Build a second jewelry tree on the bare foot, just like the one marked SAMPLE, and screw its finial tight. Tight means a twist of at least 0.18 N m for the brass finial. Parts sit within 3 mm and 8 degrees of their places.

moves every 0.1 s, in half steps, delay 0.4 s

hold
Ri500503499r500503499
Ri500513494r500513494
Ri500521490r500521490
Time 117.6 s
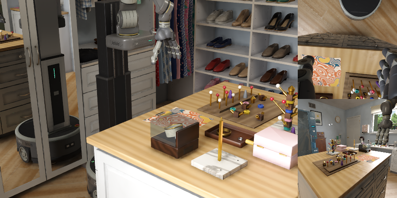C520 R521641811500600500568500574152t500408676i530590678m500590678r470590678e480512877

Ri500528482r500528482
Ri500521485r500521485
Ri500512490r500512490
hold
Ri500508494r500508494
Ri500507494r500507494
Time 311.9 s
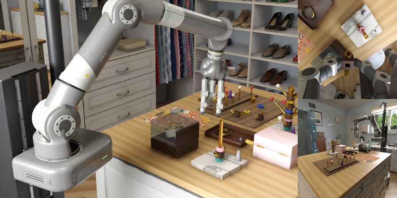C520 R558638629489599511491510401023t500476676i530595676m500522678r470595676e479547580

R520502478498536506500
R522504478496536506500
R522510480496536506500
R520514480496534506500
R516516484498530506500
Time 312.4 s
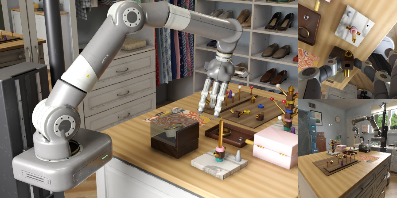C520 R564638623486598512454505411023t500476676i530595676m500522678r470595676e483550580

R510518490498526504500
R504522494498516502500
R500520498500508502500
R500510498
R500502498
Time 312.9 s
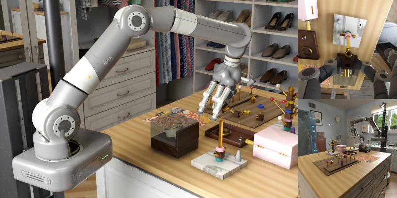C520 R569642619485598514431499428023t500476676i530595676m500522678r470595676e487554581

hold
hold
R498502502498500500500
R498508502496500500500
R498516502
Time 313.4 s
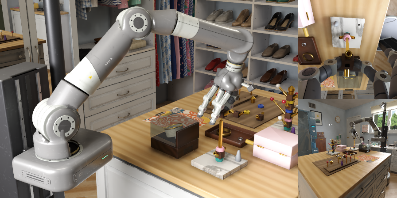C520 R569645618484598514426498432023t500476676i530595676m500522678r470595676e488555581

R500520500
R500518498
R500512500
R498510500
R498510500
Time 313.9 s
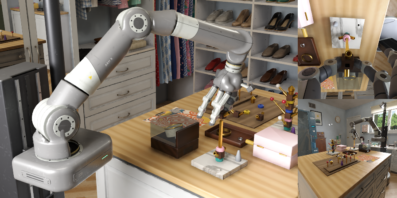C520 R569648619484598512426497432023t500476676i530595676m500522678r470595676e488556582

R500506500
R500502500
hold
hold
R500512500
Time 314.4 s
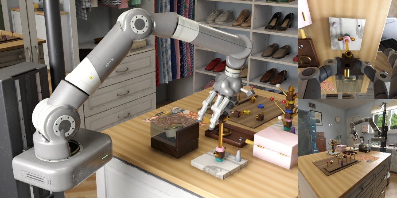C520 R569651619484598512426497432023t500476676i530595676m500522678r470595676e489557583

R500526500502500502500
R502536498506500508500
R502544498512498512500
R502554496520500516500
R504560496524500520500
